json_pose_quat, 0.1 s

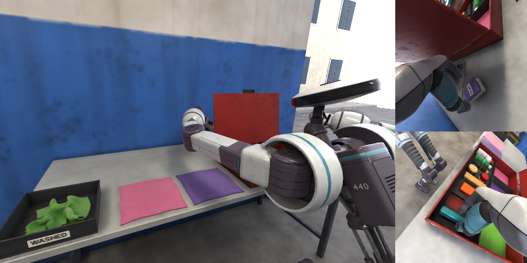R 485 -461 887, 0 -28 -96, 0 96 -28, 16, tips 21 40 153, 30 76 155, 6 76 155. L 936 -15 915, 32 -38 -87, 76 65 0, 78, tips 21 -9 153, 30 -107 154, 6 -107 154. Base. Camera -252 677 1361, 87 -40 -28, -41 -91 2
{"right": {"position": [0.485, -0.461, 0.887], "rotation": [0.000, -0.002, -0.990, 0.139], "gripper": 0.016, "thumb": [0.021, 0.040, 0.153], "index": [0.030, 0.076, 0.155], "middle": [0.006, 0.076, 0.155]}, "left": {"position": [0.936, -0.015, 0.915], "rotation": [0.235, 0.407, 0.876, -0.110], "gripper": 0.078, "thumb": [0.021, -0.009, 0.153], "index": [0.030, -0.107, 0.154], "middle": [0.006, -0.107, 0.154]}, "base": [0.000, 0.000, 0.000]}

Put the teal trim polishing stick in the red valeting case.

{"right": {"gripper": 0.001, "thumb": [0.022, 0.050, 0.150], "index": [0.030, 0.069, 0.153], "middle": [0.006, 0.071, 0.153]}, "left": {"position": [0.938, -0.033, 0.900], "rotation": [0.236, 0.406, 0.876, -0.110], "middle": [0.006, -0.108, 0.154]}}
